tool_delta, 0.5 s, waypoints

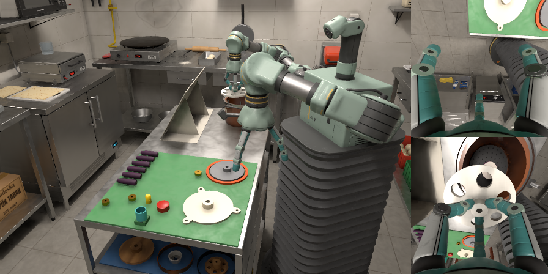R 133 572 1631, 0 100 0, 85 0 -52, 24, tips 0 -19 146, 18 10 146, -18 10 146. L 122 474 798, 0 100 0, -31 0 95, 142, tips 0 82 147, 71 -41 147, -71 -41 147. Base. Camera 779, -1 46 89, 100 3 0

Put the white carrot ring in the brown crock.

R492502497500500500485t500518491i479485486m521484486 L505492504500500500500 B478472473
